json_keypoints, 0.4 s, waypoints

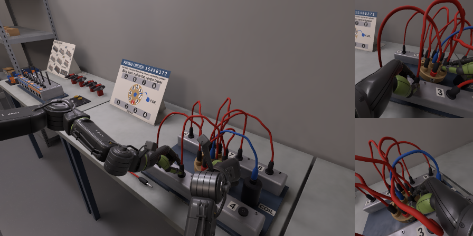R 611 -242 129, 45 66 -60, 82 -57 -1, 3, tips 17 35 124, 16 60 125, 7 46 62, -10 43 56, -22 42 50. L 543 -143 100, 41 -56 -72, -86 -49 -11, 2, tips 17 -36 123, 16 -60 125, 7 -45 63, -10 -43 56, -22 -42 51. Base. Camera 146 -484 602, 65 57 -50, 65 -76 -2
{"right": {"points": [556.7, -321.0, 200.7, 601.7, -235.2, 129.1, 620.2, -248.2, 128.7], "thumb": [17.2, 35.0, 124.1], "index": [15.7, 59.5, 124.7], "middle": [6.7, 45.6, 62.1], "ring": [-9.9, 43.3, 56.0], "little": [-22.0, 41.8, 50.4]}, "left": {"points": [493.8, -76.1, 186.4, 533.5, -148.3, 98.4, 552.5, -137.4, 100.8], "thumb": [16.9, -35.6, 123.2], "index": [15.6, -59.7, 125.2], "middle": [6.6, -45.4, 62.7], "ring": [-10.5, -43.2, 56.1], "little": [-22.0, -41.7, 50.6]}, "base": [0.0, 0.0, 0.000]}

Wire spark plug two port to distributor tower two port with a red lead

{"right": {"points": [557.0, -320.6, 205.1, 602.7, -235.4, 133.3, 619.1, -246.9, 133.0], "thumb": [23.1, 77.2, 100.0], "index": [25.0, 20.1, 100.2], "middle": [6.7, 45.7, 62.1], "ring": [-10.2, 43.7, 55.4], "little": [-21.7, 41.8, 50.4]}, "left": {"points": [495.4, -76.7, 188.7, 536.5, -148.4, 101.1, 553.7, -138.6, 103.4], "thumb": [20.6, -75.1, 100.8], "index": [24.7, -17.5, 98.4], "middle": [6.5, -45.4, 62.8], "ring": [-10.6, -43.2, 56.1], "little": [-22.2, -41.7, 50.8]}, "base": [0.0, -0.1, 0.000]}
